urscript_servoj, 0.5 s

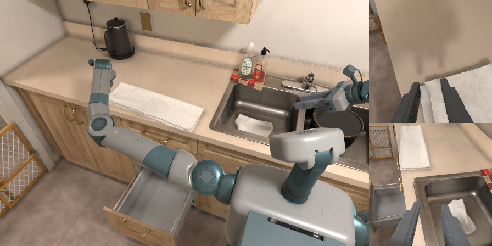R joints 132 43 -92 128 -67 44 22, 445 16 1207, 26 72 -64, 94 -34 0, 36. L joints 121 88 -108 62 71 -77 54, 466 948 971, 28 39 -88, 96 -20 21, 35. Torso joints 604. Camera -374 130 1834, 65 28 -71, 38 -93 -2
servoj([2.2984, 0.7446, -1.6122, 2.2354, -1.1683, 0.7608, 0.3865]) # right
rq_move(184) # right
servoj([2.1110, 1.5398, -1.8781, 1.0785, 1.2474, -1.3382, 0.9369]) # left
rq_move(184) # left
set_torso([0.604])

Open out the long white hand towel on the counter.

servoj([2.0644, 1.5548, -1.8786, 1.1198, 1.1975, -1.2960, 1.2859]) # left
